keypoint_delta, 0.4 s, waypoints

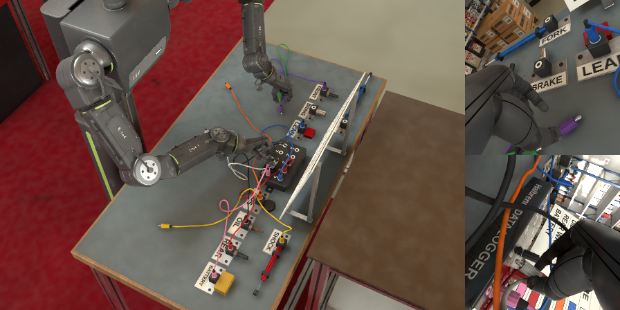R 96 1313 1026, 71 41 -57, 62 0 78, 2, tips 13 29 104, 13 50 105, 5 37 56, -8 35 50, -18 34 45. L 141 1329 1316, 0 100 0, -100 0 -1, 13, tips 13 -22 105, 13 -57 105, 5 -37 62, -9 -34 55, -17 -33 50. Base. Camera 1381, -2 78 63, 100 3 0

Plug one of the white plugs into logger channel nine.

R500504499502499504497499497t501506498i501495498m500500500r500499501l500499501 L500500500495500499504500498t500501500i499500500m500500499r500499499l500500500 B500500500
